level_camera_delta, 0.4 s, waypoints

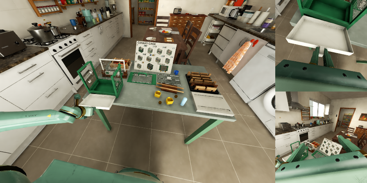R 257 -67 288, -44 7 90, 84 -32 44, 110. L -312 542 348, 6 76 65, 100 0 -9, 15. Base. Head 10 47. Camera 613, 0 73 69, 100 0 0

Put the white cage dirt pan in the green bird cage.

R500500500500500500500 L504508500506500499485 B500500500
